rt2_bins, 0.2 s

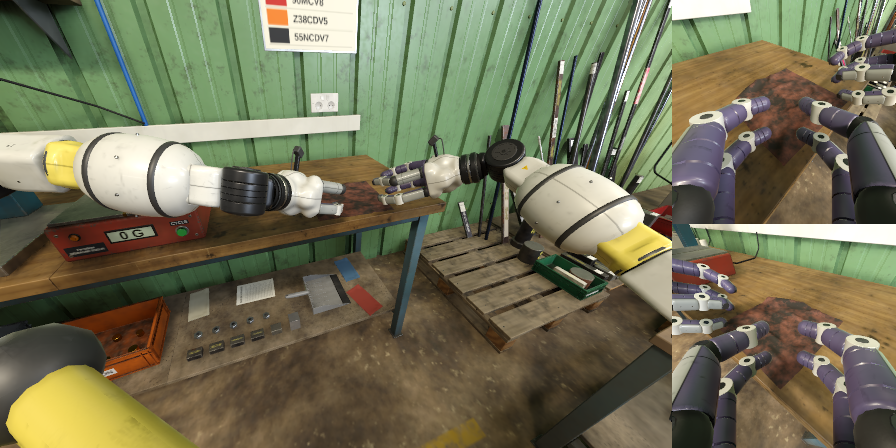R 933 188 939, 11 91 -40, 99 -12 0, 46, tips 29 -36 235, 29 36 235, -29 36 234, -29 -35 235. L 794 348 935, 92 -6 -39, -7 -100 0, 46, tips 29 36 235, 29 -35 235, -29 -35 234, -29 36 234. Camera 169 36 1258, 78 34 -53, 40 -91 0

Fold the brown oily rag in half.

0 122 131 117 129 129 124 197 128 128 128 128 128 128 128 128 128 128 128 128 131 126 119 129 127 121 197 128 128 128 128 128 128 128 128 128 128 128 128
